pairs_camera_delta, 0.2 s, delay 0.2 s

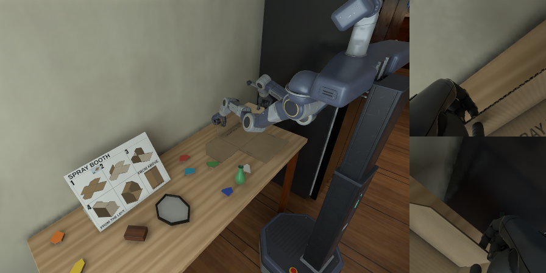R 366 -175 1520, -15 87 48, 61 -30 74, 12, tips 17 28 105, 18 66 106, 6 44 69, -10 41 62, -21 40 56. L 109 -67 1563, 15 83 53, 70 29 -65, 0, tips 18 -36 104, 20 -51 105, 6 -46 60, -10 -43 56, -22 -42 51. Base. Camera 946, -7 -80 -59

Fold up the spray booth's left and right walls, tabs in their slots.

R: position x=-1 y=+2 z=+4 rotation rx=-0.1 ry=+0.1 rz=-0.3 grip=-10 thumb thumb_x=+1 thumb_y=+7 thumb_z=-1 index index_x=+1 index_y=-8 index_z=-1 middle middle_x=+0 middle_y=+0 middle_z=+0 ring ring_x=+0 ring_y=+0 ring_z=-1 little little_x=+0 little_y=+1 little_z=-1 | L: position x=+6 y=+22 z=+7 rotation rx=-1.4 ry=+0.2 rz=-0.5 thumb thumb_x=+3 thumb_y=-17 thumb_z=-8 index index_x=+3 index_y=+13 index_z=-7 middle middle_x=+0 middle_y=+1 middle_z=+3 ring ring_x=+0 ring_y=+0 ring_z=+0 little little_x=+0 little_y=+0 little_z=+0 | base forward=+0 left=+0 turn_left=+0.0
